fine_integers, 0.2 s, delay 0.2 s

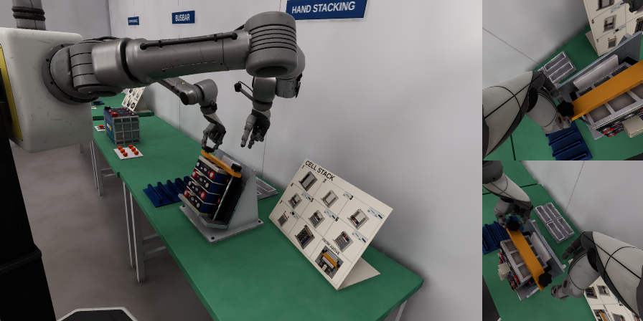R 552 -331 357, -39 12 -91, 91 22 -36, 43, tips 12 10 134, 17 91 136, 7 47 80, -11 44 71. L 580 -120 280, -39 12 -91, -89 22 40, 18, tips 15 -27 134, 16 -74 135, 7 -48 68, -11 -46 61. Base. Camera -230 -896 682, 74 55 -38, 62 -78 7
55250,-33119,35719,-17392,-21188,2200,4265,1199,1033,13395,1662,9129,13573,684,4708,8010,-1071,4362,7082,58026,-12035,27986,17533,-22639,-4970,1761,1481,-2741,13355,1559,-7445,13526,715,-4799,6818,-1075,-4551,6068,0,0,0

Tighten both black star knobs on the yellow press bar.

55239,-33153,35717,-17392,-21189,2200,4254,1180,1046,13394,1670,9059,13538,657,4660,8007,-1052,4344,7091,57972,-11961,28060,17046,-22886,-4878,222,1479,-4829,12758,1978,-4941,12734,714,-4755,6847,-1074,-4691,6041,6,2,1
